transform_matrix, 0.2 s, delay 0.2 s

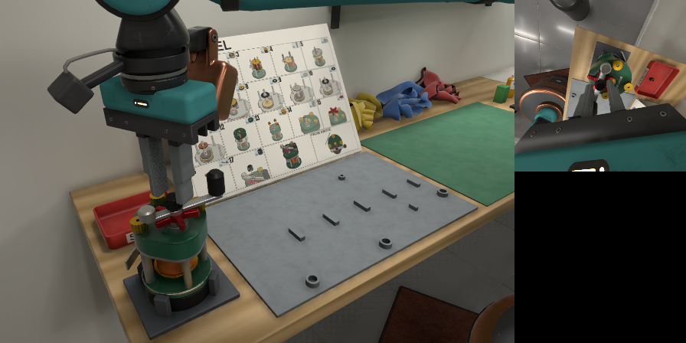R 784 336 178, 0 0 -100, 98 -19 0, 25. Camera 579 667 409, 26 -83 -49, -96 -29 -2
matrix: 0.187 0.982 0.000 0.784 0.982 -0.187 0.000 0.336 0.000 0.000 -1.000 0.178; gripper: 0.025

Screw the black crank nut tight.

matrix: -0.740 0.673 -0.002 0.784 0.673 0.740 -0.003 0.336 0.000 -0.004 -1.000 0.178
